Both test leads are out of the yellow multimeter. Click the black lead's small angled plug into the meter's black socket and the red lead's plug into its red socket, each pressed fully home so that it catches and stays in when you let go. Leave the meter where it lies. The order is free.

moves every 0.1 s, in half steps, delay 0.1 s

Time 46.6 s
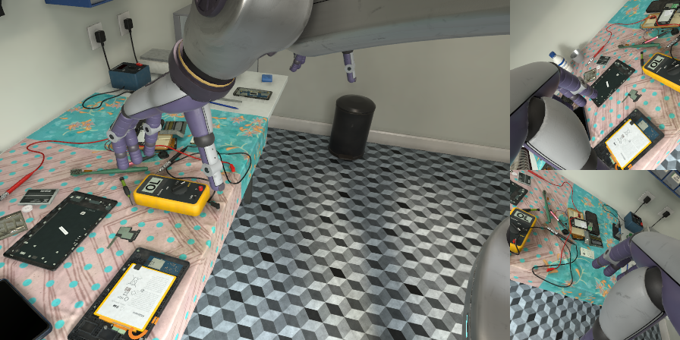C536 R540565430500600500413500549106t516488636i528615637m506616638r482616634 L478565341500600499585500448105t517512636i528385637m506384638r482384634

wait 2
Lr501510502
Lr504541499
Lr506569479
Lr505569459
Lr503542463
hold
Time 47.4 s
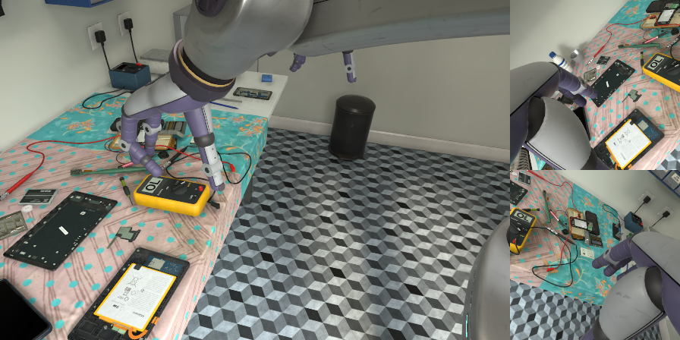C536 R540565430500600500413500549106t516488636i528615637m506616638r482616634 L478565342500600499585500448105t516512636i528385637m505384638r488451617

Lr500505490
Lr500503491
L500506507500504500500t500494501i499506501m500506500r500502493
L502514518499512503500t500489501i499511501m500512500
L503526531499520503500t500488501i499512500m500512500
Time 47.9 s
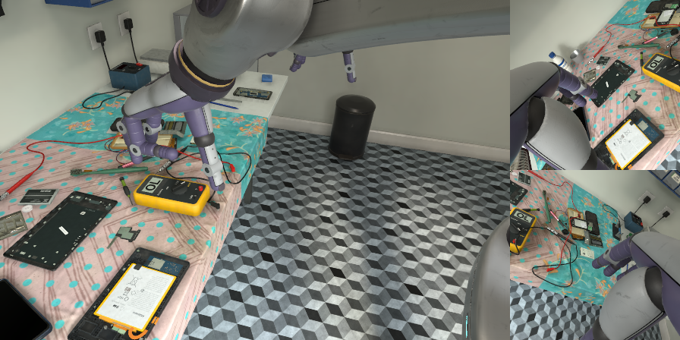C536 R540565430500600500413500549106t516488636i528615637m505616638r482616634 L478566342500600499585500447105t517511636i528387638m506385638r489469589

L504536540499528503500t500488500i499510500m500512500
L503542546500534504500t500489500i499510500m500512500
L504542547500536504500t500489500i499511500m500512500
L505542549499534506500t500488500i499510500m500512500
L504542552499536506500t500489500i499510500m500512500
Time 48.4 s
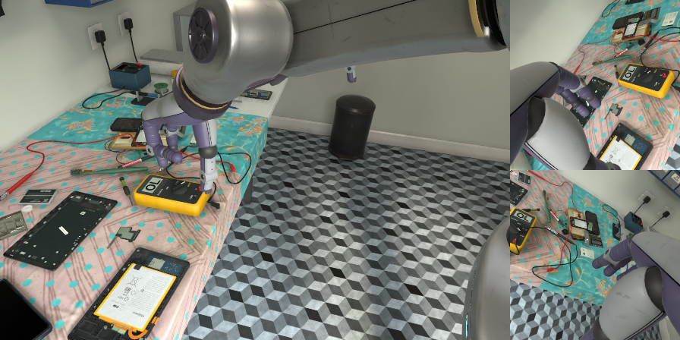C536 R540565430500600500413500549106t516488636i528615637m506616638r482616634 L479575353496600499568502427070t517492637i526405638m506406638r489469588

L504542552500536504500t500490500i499511500m500512500
L504546552500536504500t500491500i499512500m500512500
L506546551500536504500t500491500i499513500m500511500
L504544552500536504500t500490500i499507500m500505500
L504544552499536506500t500500499i500503499
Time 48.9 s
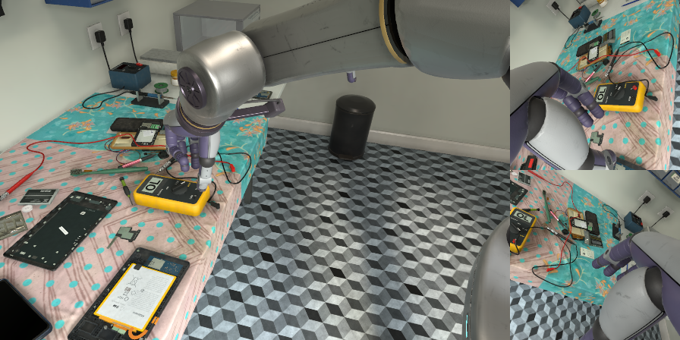C536 R540565430500600501413500549106t516488636i528615637m505616638r482616634 L479587367491600500540504408037t517477637i525423638m506424638r489469588

L504544552500536507500t501490498i499507498m500507498r500501498
L506544551500536504500t500498500i500502500m500502500r500501500
L505544549500536504500t500494499i500503500m500503499r500500499
L503544550500538504500t501485496i499507498m500507497r500501496
L502542548500538504500t500498500i500501500m500500499r500500501
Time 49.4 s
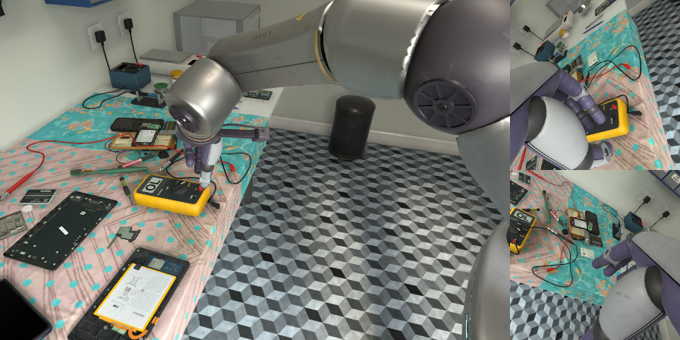C536 R540565430500600501413500549106t516488636i528615637m506616638r482616634 L480599381487599504507504400023t517469636i524429638m505430637r489470587

L503544550499536506500t499504502i500497501m500496502
L503544550499534506500r500499503
L504546552500536504500m500497501
L505546549500536504500t500502500m500499500
L504554545500532504500i500499500
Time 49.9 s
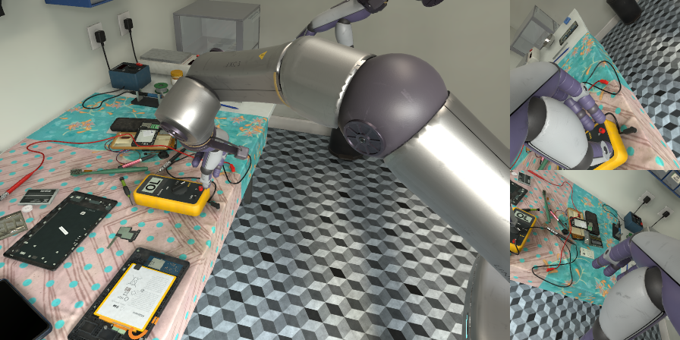C536 R540565430500600501413500549106t516488636i528615637m506616638r482616634 L481610395484598508473503404024t516468637i524428638m506428638r489470588

L502564537500526504500
L500566523499516503500
L502554511501506502500
L501532502
L500514500500500500500
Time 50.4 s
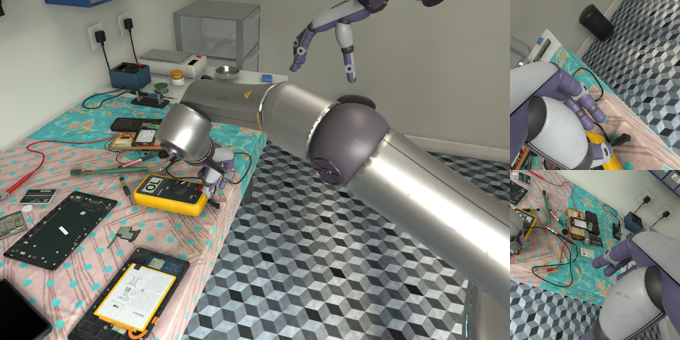C536 R540565430500600501413500549106t516488636i528615637m506616638r482616634 L482626403483598511454502411025t516469637i524427638m506428638r489469588

hold
hold
L502502499
L503518501499500498500
L503536501498498497500
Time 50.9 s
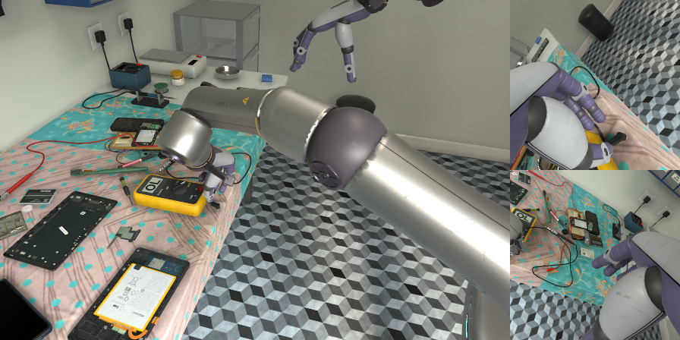C536 R540565430500600500413500549106t516488636i528615637m506616638r482616634 L482628403483598511454502411025t516469637i524427638m505428638r489469588

L502544499
L502536499
L500520500
L500508500
L500502500
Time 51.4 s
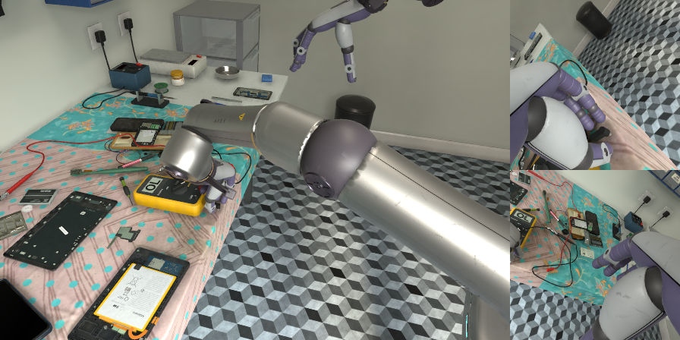C536 R540565430500600500413500549106t516488636i528615637m505616638r482616634 L482636403484598510455502411025t516469637i524427638m505428638r489469588

hold
hold
Lt500495500i500505500m500504500
Li499506500m500505500
Lt500495500i499506500m500505500
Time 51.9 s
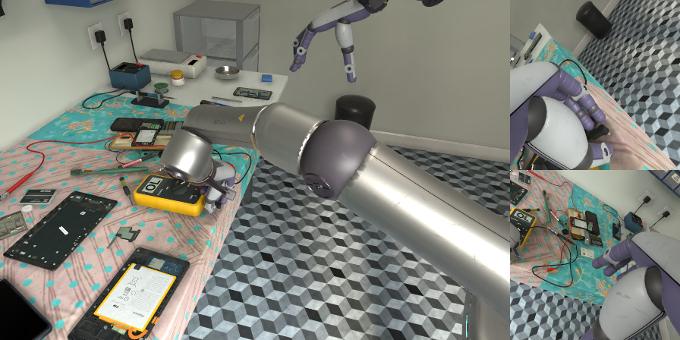C536 R540565430500600500413500549106t516488636i528615637m505616638r482616634 L482637403484598510455502411024t516469637i524428638m505428638r489469588

Lt500495500i499506500m500505500
Lt500496500i499506500m500505500
Lt500496500i499506500m500505500
Lt500496500i499506500m500505500
Lt500500499i500502500m500505500
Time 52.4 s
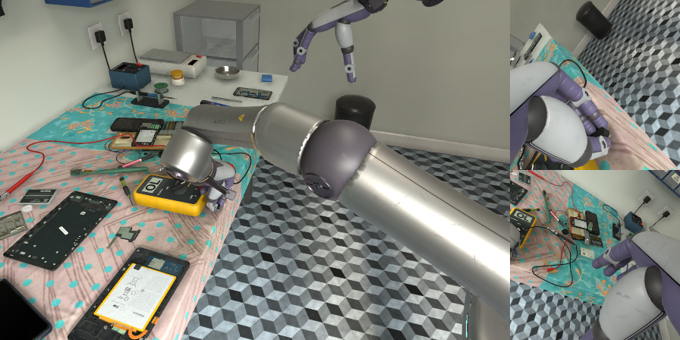C536 R540565430500600500413500549106t516488636i528615637m506616638r482616634 L482636403484598510455502411008t516462637i523438638m505436638r489469588

Lt501494498i500505498m500503498
Lt502479493i499512495m500510495r500501496
Lt504465486i498519492m500516491r500502495
Lt505461481i498522490m500518490r500501495
Lr500501495
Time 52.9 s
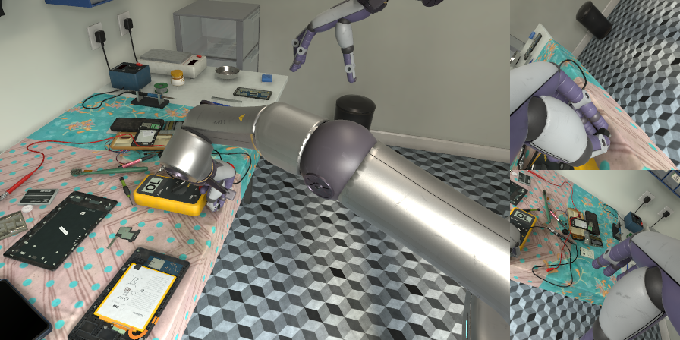C536 R540565430500600500413500549106t516488636i528615637m506616638r482616634 L482637403484598510455502411002t517459637i523440638m506441637r489470585

Lr500501495
Lt503466484i498521491m500515491r500501495
L500488500t502473489i499518493m500512494r500501495
L500468500r500501495
L497442499t502472488r500501495
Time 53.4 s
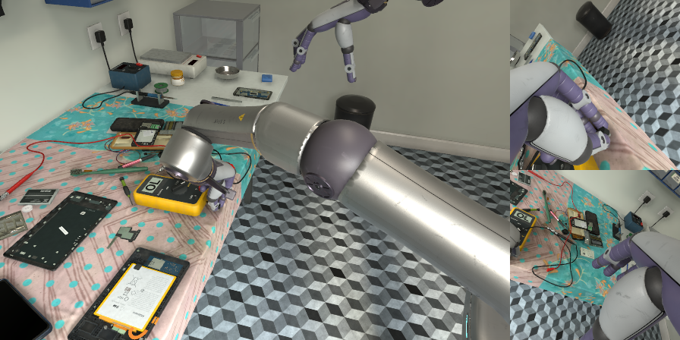C536 R540565430500600500413500549106t516488636i528615637m506616638r482616634 L482636403484598510455502411002t517459637i523439639m505441637r489472578

L494424499500496500500i498519492m500513493r500500495
L492432498499488498500
L487454499501478497500
L484478501502470496500
L483492499504468495500
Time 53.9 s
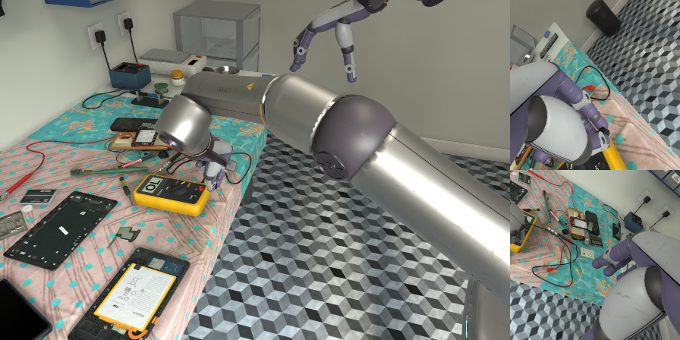C536 R540565430500600500413500549106t516488636i528615637m505616638r482616634 L481620403484598509463502407002t517459637i523439639m505441637r489472571

L481498500502468496500
L481500500502466496500
L482500502503468498500
L481500500503468498500t503470487i498520492m500514493r500500499
L481500500502468496500t502472488i498519492m500513493
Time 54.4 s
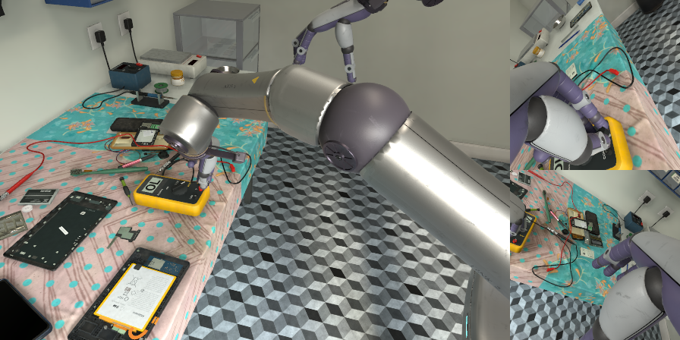C536 R540565430500600500413500549106t516488636i528615637m506616638r482616634 L476619402486599507492506400002t517459637i523439639m506441637r489472571

L480498498502466496500
L480500498502466496500m500512493
L483500499502468496500t502470487i498520492m500513493
L483508499503472498500t503466484i498522490m500515491
L486516500502478499500t502471488i498519492m500512493
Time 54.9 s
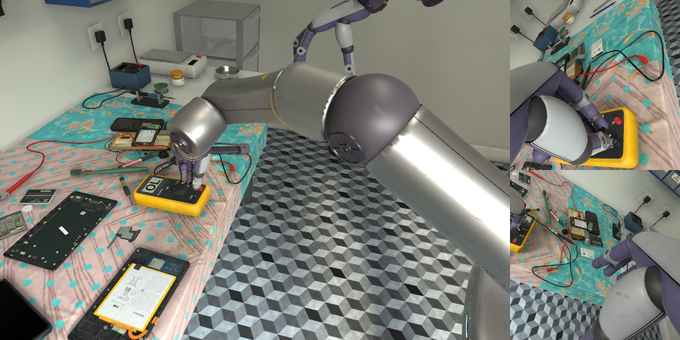C536 R540565430500600500413500549106t516488636i528615637m505616638r482616634 L471619402488599505523508403002t518459637i523439639m506442638r489472570

L493524500502486499500
L498526501t502470487i498520492m500513493
L497522499t502471487i498519492m500512493
hold
L500500500t502471488
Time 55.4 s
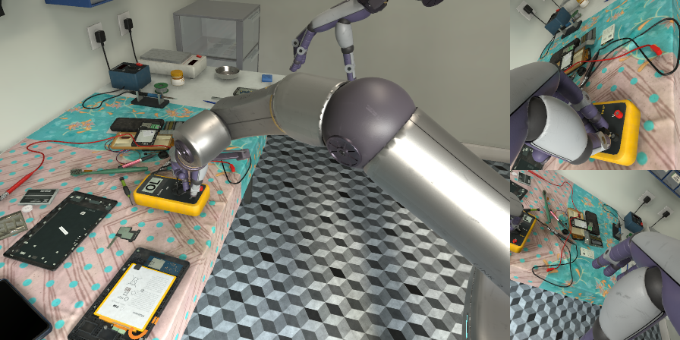C536 R540565430500600500413500549106t516488636i528615637m506616638r482616634 L469625402489599505534509406002t518459637i523439639m505442637r489472570

hold
hold
L500500500
L500502500
L500504500
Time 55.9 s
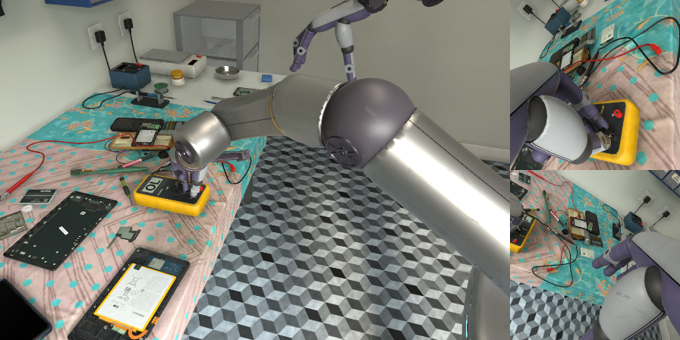C536 R540565430500600500413500549106t516488636i528615637m506616638r482616634 L469625402489599505534509406002t518459637i523440639m505442637r489472570

L500506500
L500508500
L500508500
L500506500
Lt502467485i498520491m500513492
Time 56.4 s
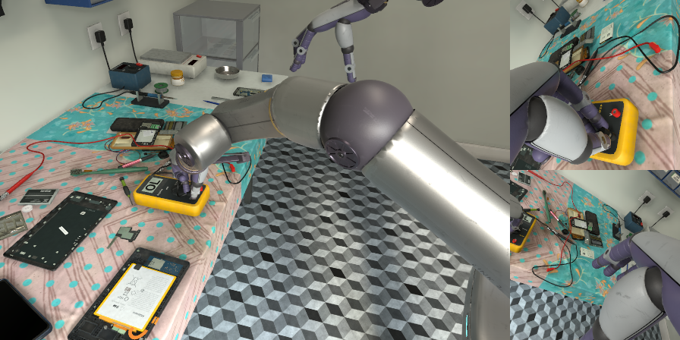C536 R540565430500600500413500549106t516488636i528615637m506616638r482616634 L469626402489599505534509406002t518459637i523440639m505442637r489472570

Lt503464482i498522490m500515491
Lt503461480i498524489m500517490
L500504500
L500510500
L501516502
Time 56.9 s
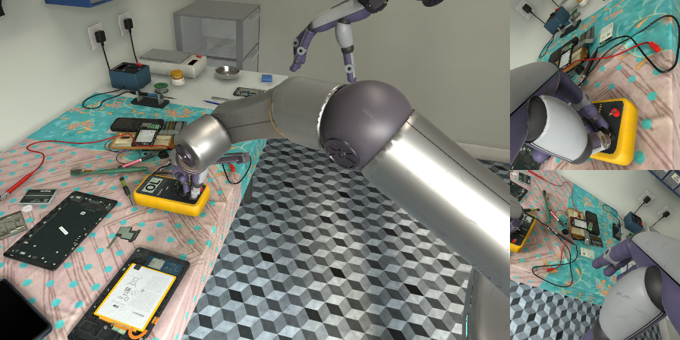C536 R540565430500600500413500549106t516488636i528615637m506616638r482616634 L469626402489599505534509406001t518459637i523440639m505442637r489472570

L501520502
L503522501499500498500
L503526501
L500528500
hold
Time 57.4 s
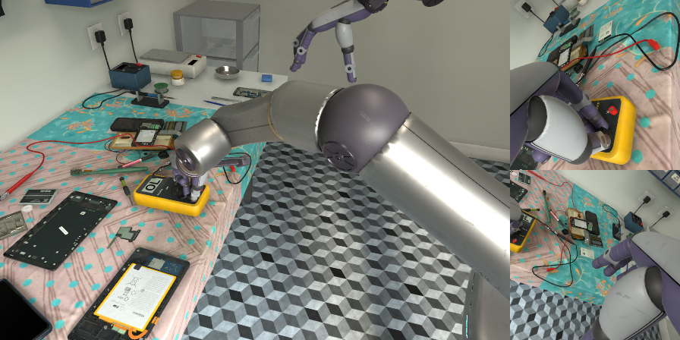C536 R540565430500600500413500549106t516488636i528615637m506616638r482616634 L469628402489599506534509407001t518459637i523440639m506442637r489472570

L503522501
L503514501
L503504501
L502498499
L500496500
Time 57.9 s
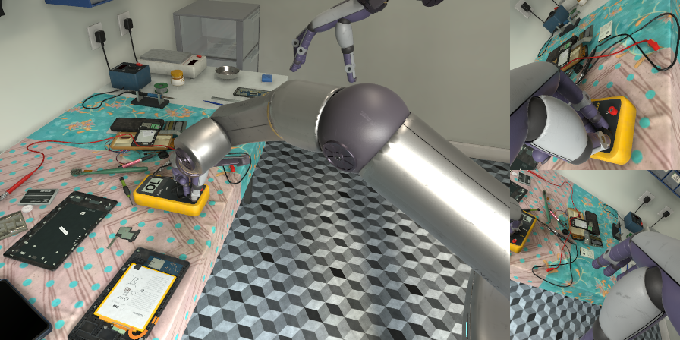C536 R540565430500600500413500549106t516488636i528615637m506616638r482616634 L469628402489599505534509407001t518459637i523440639m505442637r489472570

L500496500t503464483i498523490m500516491
Lt502471488i498519492m500512493
Lt502472488
Lt503468486i498521491m500514492
Lt503465483i498523490m500516491
Rr500499500
Rr502483502
Rr505447493
Rr506426470
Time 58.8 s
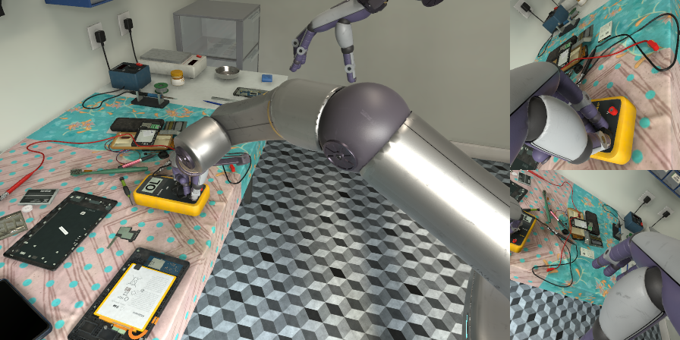C536 R540565430500600500413500549106t516488636i528615637m506616638r483612635 L469628402489599505534509406001t518459637i523439639m506442637r489472570

Rr505439461
Rr502467463
hold
Rr500496489
R498502501t500502501i500498501m500497500 Lt502473489i499518493m500512493
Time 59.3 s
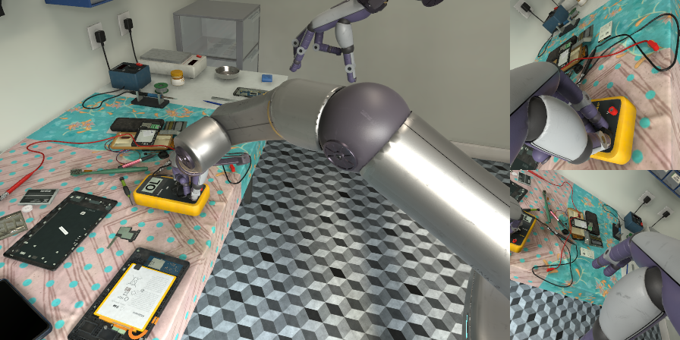C536 R540565430500600500413500549106t517488636i528615637m505616638r489532593 L469627402489599505534509406001t518459637i523439639m506442638r489472570

R486514504500494500500t500508501i499492501m500492500 Lt500490497i499506498m500504498
R471530506500486500500t500512501i499489500m500488500 L500502500t500501500i500499500m500499500
R453548508500476500500t500512501i499489500m500488500 Lt500501500i500499500m500499500
R441558511501470502500i499490499m500488500 L500496500t500501500i500498500m500498500
R435570517501468502500i499489500m500488500 L501478502t500502500i500498500m500498500
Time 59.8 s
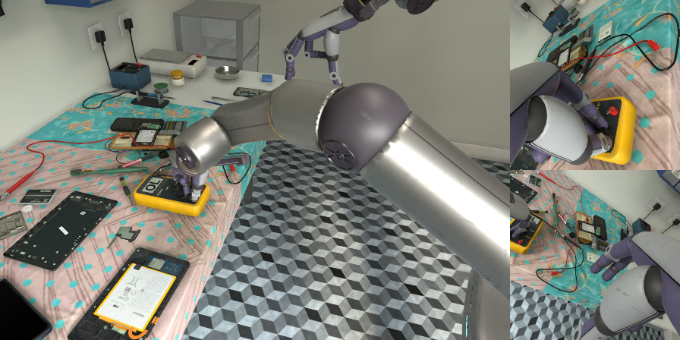C536 R534571431501600500408500540089t517498638i527604638m506604638r489531588 L469628402489599505534509406006t518461637i523437640m505440638r489472570

R435576517501466502500t500503498i499488500m500488500 L500456500t499505499i501491500m500494499r500500503
R435578517501464502500t500508499i499488500m500488500 L500436488500496500500t499509499i501491499m500490500r500499510
R437574516502464503500t500510500i499488500m500488500 L499422472499490498500t499505500m500492500r500499512
R434570515502464503500t500511500i499488500m500488500 L500426448500480496500t499502500i500499498r500498511
R430570516501464502500t500511500i499488500m500488500 L498436421499470494500i500501499r500498508
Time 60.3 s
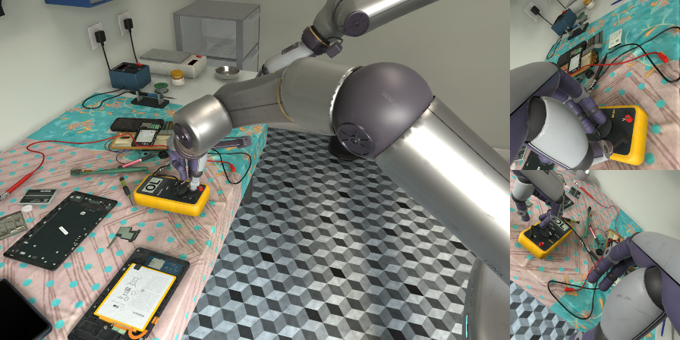C536 R517591435499600501400499509060t517509637i526586638m505585638r489531588 L469615399489599505537508408022t517468637i524428639m505431638r489472579

R429570514501464502500t500510500i499495500m500495500 L498444407499466494500r500498505
R430572513501464502500t500510500i499494500m500495500 L501448407499464494500r500499503
R435572513501468502500t500511500m500497500 L500454410499464494500r500500502
R439572512501470502500t500504499i500496499m500496499 L498454414500466496500
R451572512501474502500t500501500i500499500m500499500 L500452410500466496500r500500501
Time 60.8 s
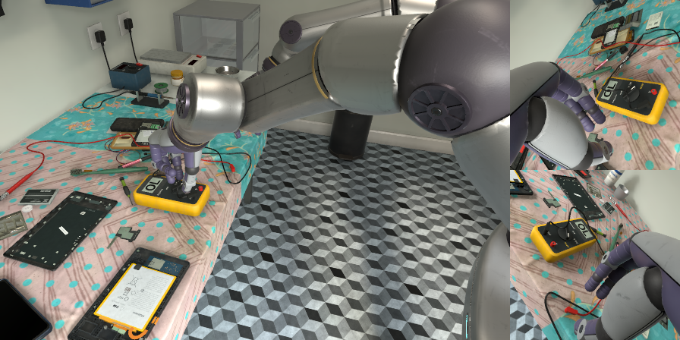C536 R498610439498600501403499476032t517525637i524573638m506574638r489531588 L470599376493600501564505423022t517468637i524429638m506430638r489470587

R462574512501482502500t500504500 L505450410500466493500
R480560510501492502500t501513498i500494499m500494498r500499498 L504452412500466493500
R493544507501498502500t500502500i500501500m500499500r500499500 L502456416499468494500
R498522504t499500500i500501500m500501500 L500464432497474495500
Rt499496501r500500501 L499476453498482497500
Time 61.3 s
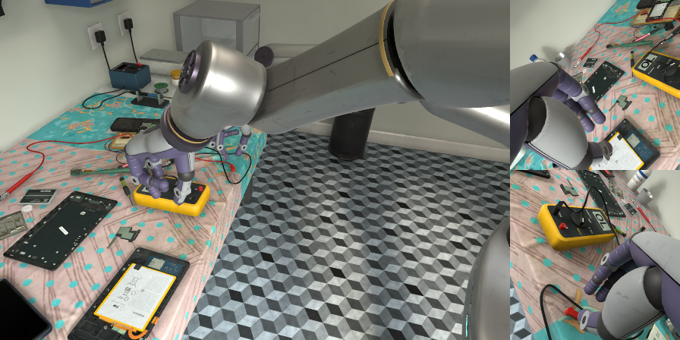C536 R490627441498600502407498463018t517534636i524569637m506569637r489530587 L470586352498600500585502447022t517468637i524429638m505430638r489470588

L500488477
L499496491499498498500
hold
hold
R502520499499500498500
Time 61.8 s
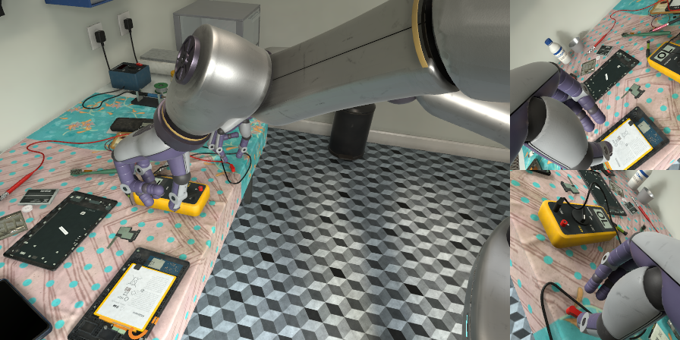C536 R490628441497600502407498463025t516531637i524572638m505572638r489530588 L470583346500600499589499454022t517468637i524429638m506430638r489470588

R502540499498500497500
R502546499
R502538499499500498500
R501522502
R500510500
